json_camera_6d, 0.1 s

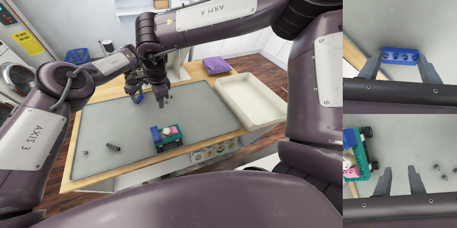R -50 -50 512, 0 59 80, -34 -76 56, 28. L -203 -101 701, 0 59 81, -39 75 -54, 62. Base. Head -12 54. Camera 540, 0 -58 -81
{"right": {"position": [-0.050, -0.050, 0.512], "rotation": [-0.940, 0.274, -0.204, -0.341, -0.757, 0.557], "gripper": 0.028}, "left": {"position": [-0.203, -0.101, 0.701], "rotation": [0.923, 0.314, -0.224, -0.385, 0.747, -0.542], "gripper": 0.062}, "base": [0.000, 0.000, 0.000], "head": [-0.211, 0.942]}

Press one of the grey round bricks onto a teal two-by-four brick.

{"right": {"position": [-0.046, -0.074, 0.557], "rotation": [-0.940, 0.275, -0.202, -0.342, -0.761, 0.551], "gripper": 0.028}, "left": {"position": [-0.203, -0.100, 0.701], "rotation": [0.923, 0.313, -0.224, -0.385, 0.747, -0.542], "gripper": 0.053}, "base": [0.000, 0.000, 0.000], "head": [-0.212, 0.942]}
